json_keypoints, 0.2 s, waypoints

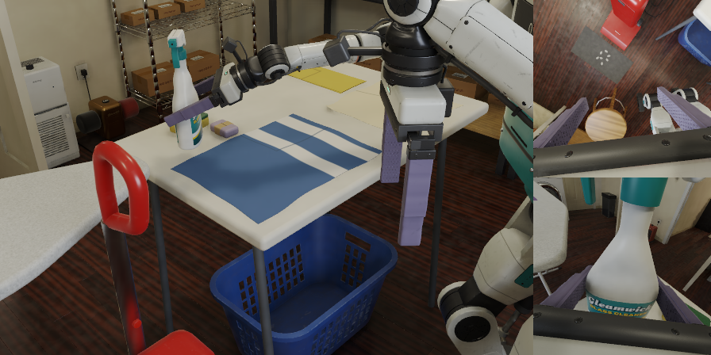R 819 -292 133, 90 1 -43, 1 -100 0, 102. L 420 335 282, 0 0 -100, 0 -100 0, 128. Camera 561 944 687, 3 -86 -51, -100 -2 -3
{"right": {"points": [710.2, -292.8, 184.4, 818.1, -230.8, 132.8, 819.1, -353.1, 133.0]}, "left": {"points": [419.9, 335.6, 401.9, 419.9, 261.4, 282.0, 419.7, 409.4, 281.8]}}

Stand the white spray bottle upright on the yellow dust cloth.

{"right": {"points": [678.1, -331.4, 188.4, 789.7, -281.3, 137.6, 783.9, -393.3, 138.0]}, "left": {"points": [419.2, 335.8, 401.9, 419.3, 261.7, 281.9, 419.1, 409.7, 281.8]}}
